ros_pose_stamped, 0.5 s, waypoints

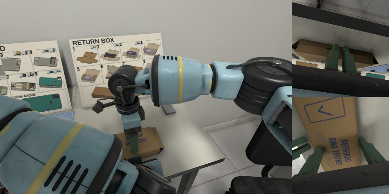R 520 -50 40, -12 0 -99, 99 4 -12, 78. L 432 -38 25, 64 2 -77, -3 100 1, 9. Base. Camera 225 -22 436, 77 -20 -61, -25 -97 0
right_pose: {position: {x: 0.5201, y: -0.0500, z: 0.0400}, orientation: {x: -0.691, y: -0.720, z: 0.044, w: 0.043}}
right_gripper: {position: 0.0778}
left_pose: {position: {x: 0.4318, y: -0.0377, z: 0.0247}, orientation: {x: -0.013, y: 0.940, z: 0.008, w: 0.340}}
left_gripper: {position: 0.0092}
base: {forward: 0.0000, left: 0.0000, turn_left: 0.000}

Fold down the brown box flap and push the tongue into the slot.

right_pose: {position: {x: 0.5219, y: -0.0618, z: 0.0542}, orientation: {x: -0.694, y: -0.718, z: 0.040, w: 0.039}}
right_gripper: {position: 0.0747}
left_pose: {position: {x: 0.4271, y: 0.0070, z: 0.0262}, orientation: {x: -0.013, y: 0.941, z: 0.008, w: 0.339}}
left_gripper: {position: 0.0033}
base: {forward: 0.0006, left: -0.0001, turn_left: 0.000}
